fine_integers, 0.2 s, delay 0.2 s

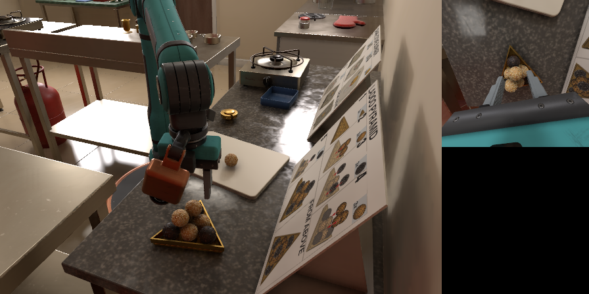R 618 12 95, 0 0 -100, 39 92 0, 47. Camera 1147 -57 528, -82 20 -53, 25 97 -2
61763,1226,9457,-6261,-30739,14,4711

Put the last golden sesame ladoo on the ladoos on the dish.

57230,4545,10111,-2837,-31276,-6,4958
